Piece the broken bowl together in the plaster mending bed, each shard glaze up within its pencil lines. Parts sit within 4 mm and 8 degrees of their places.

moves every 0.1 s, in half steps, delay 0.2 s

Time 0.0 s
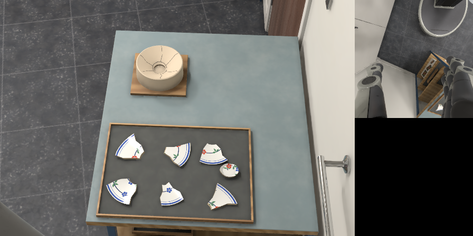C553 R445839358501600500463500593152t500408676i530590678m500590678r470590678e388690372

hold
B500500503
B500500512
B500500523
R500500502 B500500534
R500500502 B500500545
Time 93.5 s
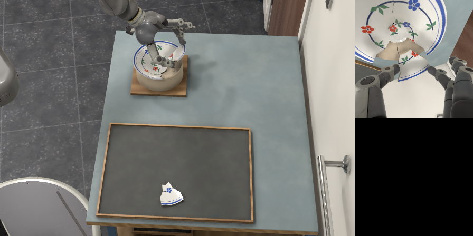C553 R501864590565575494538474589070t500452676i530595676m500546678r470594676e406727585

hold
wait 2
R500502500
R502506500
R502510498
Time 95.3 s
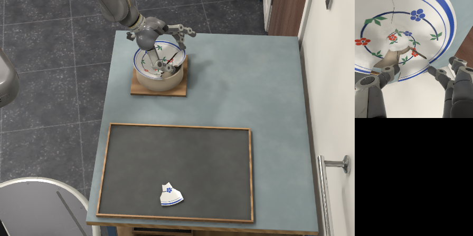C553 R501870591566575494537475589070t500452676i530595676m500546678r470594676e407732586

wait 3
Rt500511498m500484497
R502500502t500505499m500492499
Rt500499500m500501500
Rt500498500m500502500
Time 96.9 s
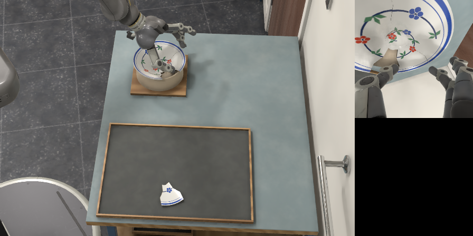C553 R502868591566575494537475589078t500448676i530596675m500549678r470596675e407731585

R502464500i500516490r500517490
R502476498498500500500t500497500i500515489r500516489
R502486498t500500499i500512492r500512491
Rt500500499i500510493r500508494
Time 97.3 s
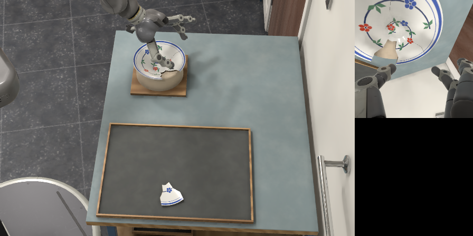C553 R502860591566575494537475589094t500440677i530617663m500558678r470617662e403726585

Rr500505496
Ri500502498
Rm500499500
R499498490t500509500m500491500
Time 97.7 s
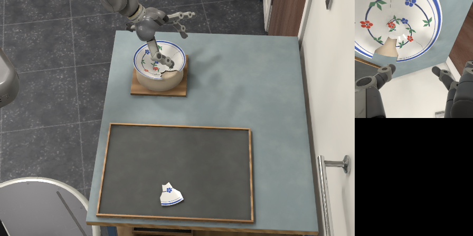C553 R502860591566575493537475589094t500441676i530623658m500558678r470624657e402726585

R500496478500502502500t500511500m500488500
R501496450501508508500t500510500m500488500
R501496419502514514500t500511500m500488500e531472468
R501494395504520518500t500511500m500488500e538468462
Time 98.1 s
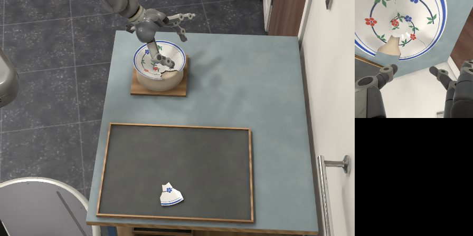C553 R502859585563577492540476588075t500449676i530621660m500547678r470624657e404723583

R501496379504522520500t500511500m500488500e527478473
R500498375504524522500t500511500m500495500e524490479
R498500373507524523500t500505500m500495500e530496479
R500502369507526523500t500505500e539498472
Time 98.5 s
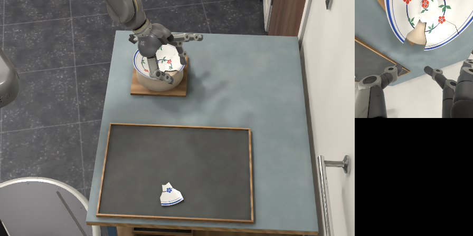C553 R501859557548586485559481579049t500462676i530621660m500535678r470624657e412718576

R502502369508526521500t500503499i500503497m500494499r500499501e550498462
R498504371508524521500t500507498i500500499m500488497r500494505e555500454
R497508376510522519500t500503499i500503497m500496499r500500501e561504447
R496514374510524519500t500500501i500503497m500503501r500502498e568512440
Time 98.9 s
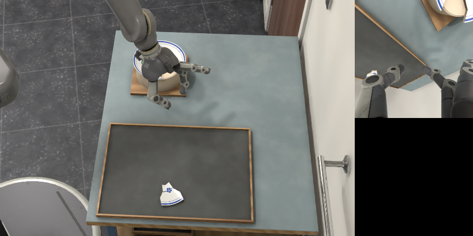C553 R501860531533593483573486567039t500466675i530620661m500529677r470623658e423717566

R496522374510524519500i500506494e573520434
R500526375512524519500t500499501r500502498e575530427
R505530379512522519500e574538422
R505526381514522517500e569540416
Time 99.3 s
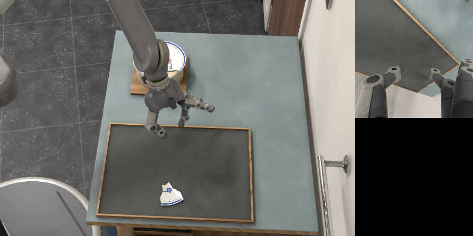C553 R500864503516598487586493551041t500466676i530619662m500531678r470624657e438721552

R501522381514524515500
R498524392513522513500
R498530408511518511500
R497538436509510507500
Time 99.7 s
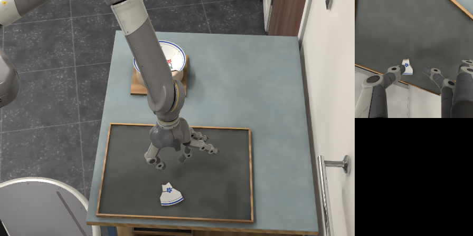C553 R500870478503600495594499535042t500466676i530619662m500531678r470624657e452730532

R498542466504504504500
R500536486
R500524498
R500510502500502498500
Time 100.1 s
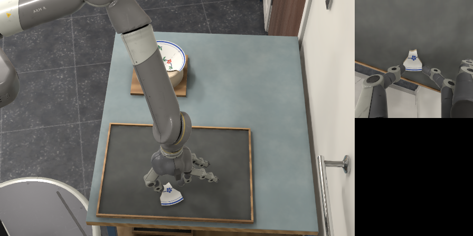C553 R499879468498600500595502531042t500466676i530619662m500531678r470624657e458738522

hold
R500500500
hold
hold
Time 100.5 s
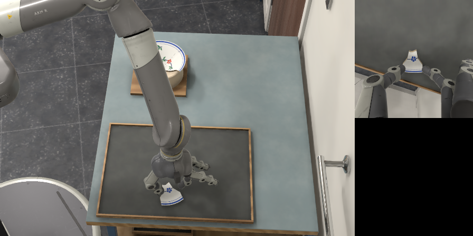C553 R499880468499600500596501530042t500466676i530619662m500531678r470624657e458739522

R500502500
R500504500e501508506
R498506500
R500508500498498500500
R500510498
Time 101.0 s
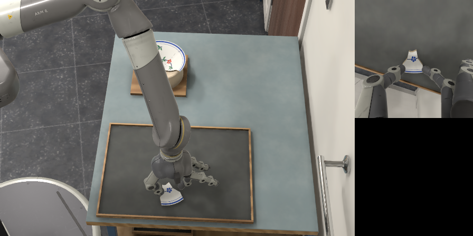C553 R499882468499600499595501530042t500466676i530619662m500531678r470624657e458740523

R500512498
R500512498
R498510498
R498508500
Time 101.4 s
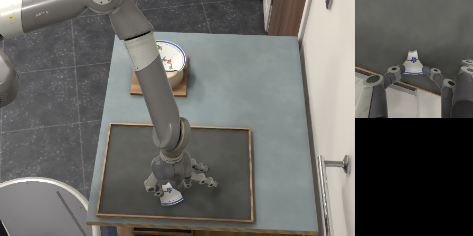C553 R499884468499600499595502530042t500466676i530619662m500531678r470624657e459742522

R500508500
R502506500
R500504500
R500504500
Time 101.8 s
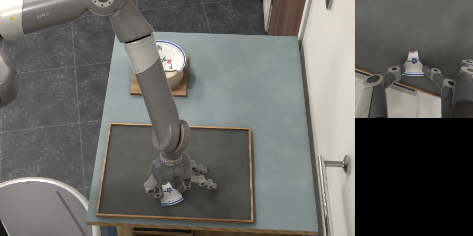C553 R499886468499600499595502530042t500466676i530619662m500531678r470624657e459743522

R500500500
hold
hold
hold
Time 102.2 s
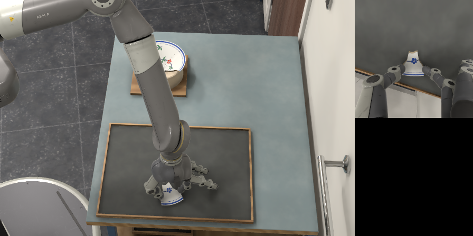C553 R499886468499600499595501530042t500466676i530619662m500531678r470624657e459743522

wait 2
Rt500504500m500496500
R498502500t500505500m500495500
Rt500505500m500494500
Rt500501500m500499500
Rt500504499i500505496m500493498r500498502
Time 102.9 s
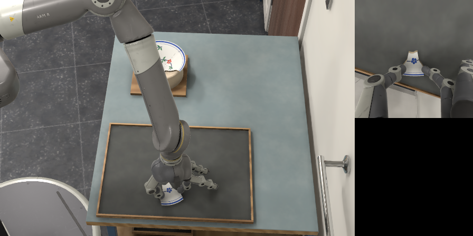C553 R499886468499600499595501530038t500469676i530619662m500530679r470624657e459743522

Rt500507498i500501499m500487496r500495504
Rt500510497i500496503m500483495r500493506
Ri500493506r500492506
R500500500i500494505r500492506
R500496500i500496503r500492506
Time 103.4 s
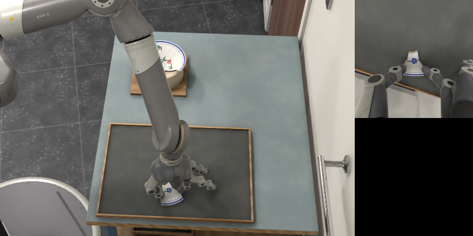C553 R499886468499600499595501530038t500469676i530615665m500530679r470619661e459743522

R502488500i500496503r500492505
R502480500r500492505
R500478502t500509497i500498501m500486495r500492505
R500482502t500505498m500490497r500492505
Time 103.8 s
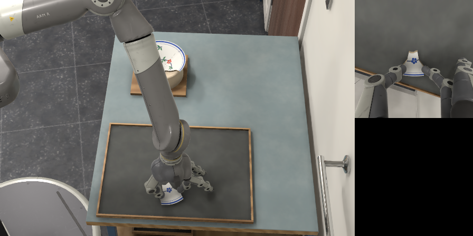C553 R499883468499600499595501530038t500469676i530609669m500530679r470608669e459741522

R500486502i500501499m500492498r500493504
R498490500t500505499i500500499r500496502
Ri500499500r500499500
Ri500497501r500501499
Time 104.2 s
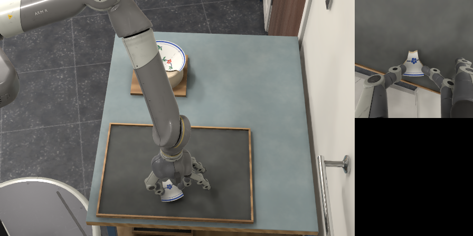C553 R499880468499600499595501530038t500469676i530608670m500530678r470600674e458739523

Ri500495503r500502499
hold
R500500500
R500504500
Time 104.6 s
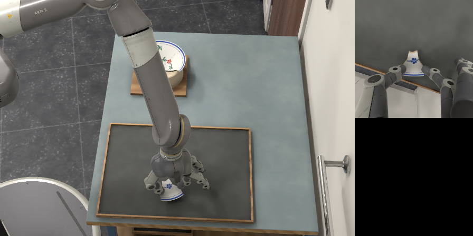C553 R499880468499600499595501530038t500469676i530604672m500530678r470601673e458739523

R500510500
R500516500
R500518500
R500516500
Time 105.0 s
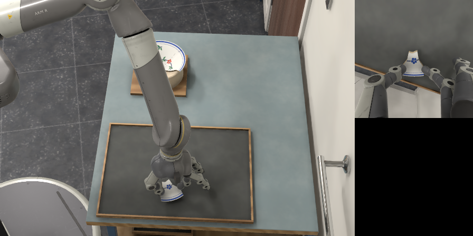C553 R499882468499600499595502530038t500469676i530602673m500530678r470602673e458741522

R498514500
R498510500
R498504500500500498500
R500500500
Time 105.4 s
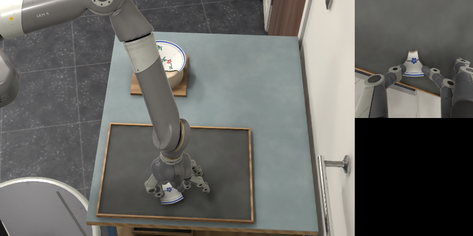C553 R499885468499600499595502530038t500469676i530602673m500530678r470602673e459743521

hold
hold
Ri500501499r500501500
Rt500503499i500506496m500494498r500507497
Rt500500499i500515490m500499499r500514491
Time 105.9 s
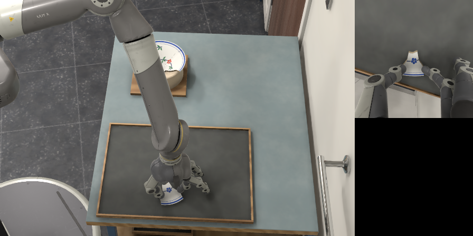C553 R499886468500600499595501530038t500469676i530602673m500530678r470602672e459742521

Rt500498500i500519487m500502500r500516489
Rt500498500i500517488m500502500r500514490
Rt500498500r500511491
hold
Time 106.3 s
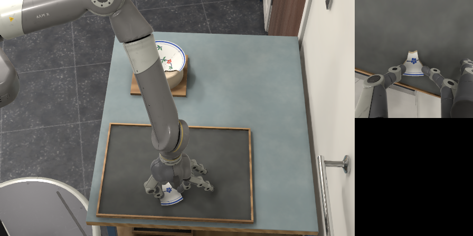C553 R499885468500600499595501530041t500467676i530623658m500531678r470621660e459742521

R500498500
R500492500i500502498
R500484500r500504497
R500478500
